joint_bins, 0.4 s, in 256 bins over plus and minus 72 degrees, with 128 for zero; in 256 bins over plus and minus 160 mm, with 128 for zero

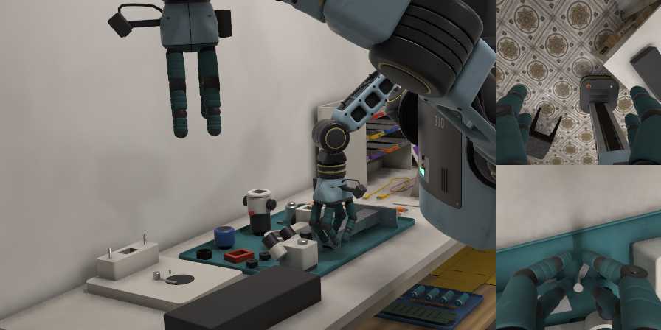R joints 46 132 -84 137 90 -50 -27, 188 -460 50, -1 0 -100, 83 55 -1, 8, tips 19 -12 131, 19 12 131, -19 13 132, -19 -13 132. L joints 132 34 -103 65 -62 115 -57, 495 237 430, 0 0 -100, 0 -100 0, 112, tips 19 66 131, 19 -66 131, -19 -66 131, -19 66 131. Torso joints 623. Base. Camera 526 1186 567, -9 -97 -20, -99 11 -5

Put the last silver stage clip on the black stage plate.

130 131 134 129 134 122 125 17 128 128 128 128 128 128 128 128 127 128 129 127 128 128 128 128 128 128 128 255 128 128 128 128 128 128 128 128 128 128 128 128 128 128 128 128
